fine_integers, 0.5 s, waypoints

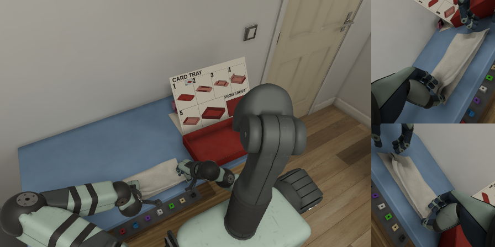R 404 -46 52, 11 3 -99, 97 21 12, 26, tips 12 20 104, 18 59 105, 3 59 105, -11 59 102. L 411 148 52, 12 -4 -99, -97 21 -12, 26, tips 12 -20 105, 18 -59 105, 3 -59 105, -11 -59 102. Base. Camera -87 206 911, 62 -33 -71, -47 -88 0
40365,-4551,5190,19293,23883,1518,2621,1246,1977,10444,1772,5856,10507,312,5859,10496,-1068,5907,10246,41108,14790,5225,-19228,23970,-1650,2621,1235,-1993,10485,1767,-5862,10523,310,-5887,10536,-1089,-5883,10186,0,0,0

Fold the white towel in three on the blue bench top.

40279,-4558,5765,19421,23959,1039,2663,1240,1935,10457,1770,5861,10504,315,5933,10488,-1065,5873,10240,41028,15015,5748,-19526,23941,-1194,2634,1248,-1974,10487,1772,-5843,10536,307,-5890,10532,-1087,-5887,10183,12,0,1
